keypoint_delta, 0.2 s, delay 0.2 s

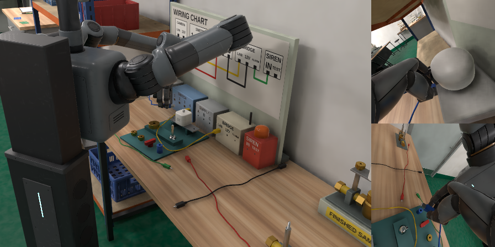R -64 558 1274, 1 100 0, -21 0 -98, 10, tips 16 32 124, 25 58 125, 6 59 124, -14 43 56. L -127 682 1724, 7 99 11, 62 4 -78, 10, tips 15 -33 123, 25 -59 126, 6 -60 124, -14 -43 56. Base. Camera 747, 1 45 89, 100 -2 0

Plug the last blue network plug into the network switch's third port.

R500501502497499490501499509t503519494i499490496m500493497r500499500 L495502502506500486499500501t500505500i501494499m500494500r500500501 B500500499
